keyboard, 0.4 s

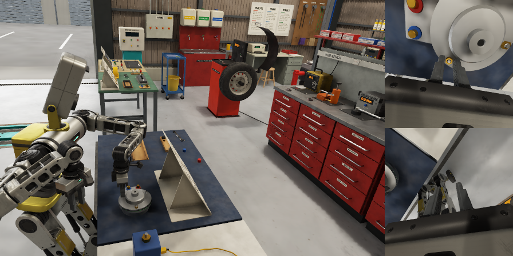R -358 654 758, 0 100 0, -39 0 -92, 29. L -273 815 1036, 0 100 0, 28 0 -96, 18. Base. Camera 886, 3 41 91, 100 -6 0

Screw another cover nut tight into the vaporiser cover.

L> x9
